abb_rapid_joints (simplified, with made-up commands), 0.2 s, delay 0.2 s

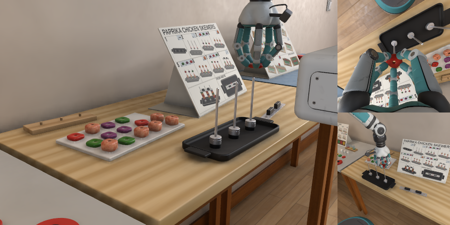R joints 33 17 120 0 43 -42, 434 -242 194, 0 0 -100, 99 15 0, 32, tips 0 -24 146, 23 -8 147, 14 19 146, -14 19 146, -21 -7 147. Torso joints 780. Base. Camera 17 628 334, 61 -74 -29, -77 -63 0
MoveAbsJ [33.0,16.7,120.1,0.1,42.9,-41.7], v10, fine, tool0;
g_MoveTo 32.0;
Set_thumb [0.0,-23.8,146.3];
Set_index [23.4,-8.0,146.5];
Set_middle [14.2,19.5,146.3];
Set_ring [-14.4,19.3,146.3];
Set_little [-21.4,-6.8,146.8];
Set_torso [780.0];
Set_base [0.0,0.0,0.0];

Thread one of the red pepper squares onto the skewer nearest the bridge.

MoveAbsJ [32.9,17.7,120.1,0.1,41.9,-41.6], v40, fine, tool0;
g_MoveTo 17.2;
Set_thumb [0.0,-19.4,144.3];
Set_index [15.4,-3.0,142.5];
Set_middle [8.8,12.3,142.6];
Set_ring [-8.6,14.2,143.3];
Set_little [-13.4,-5.6,143.5];
Set_base [-0.2,0.1,0.0];
